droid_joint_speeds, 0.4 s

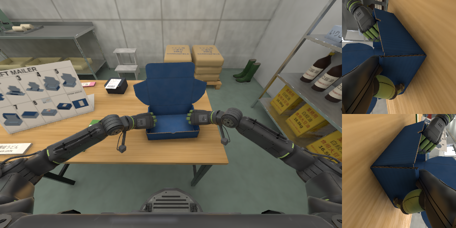R joints 38 50 -51 111 63 -43 -60, 498 -132 30, 66 4 -75, -5 100 0, 5, tips 14 41 123, 21 61 124, 4 62 124, -13 61 121, -27 63 109. L joints 36 51 -55 119 45 -44 -38, 477 125 31, 66 4 -75, -8 100 -1, 5, tips 14 -42 123, 21 -62 124, 4 -62 124, -12 -62 121, -28 -62 109. Torso joints 352. Base. Head 0 49. Camera 95 0 539, 66 0 -75, 0 -100 0

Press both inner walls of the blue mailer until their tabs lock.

[-0.01, -0.04, -0.03, -0.04, -0.09, 0.00, 0.01, 1.00, -0.004, -0.002, 0.002, 0.000, -0.003, -0.002, 0.000, 0.000, 0.000, -0.001, 0.004, 0.003, 0.000, -0.003, 0.000, 0.00, -0.03, -0.04, -0.06, -0.01, 0.01, -0.04, 1.00, -0.005, 0.005, 0.004, -0.001, 0.005, -0.001, 0.000, 0.000, 0.000, -0.001, -0.004, 0.002, 0.000, 0.000, 0.000, -0.001, 0.000, 0.000, 0.000, 0.00, 0.00]
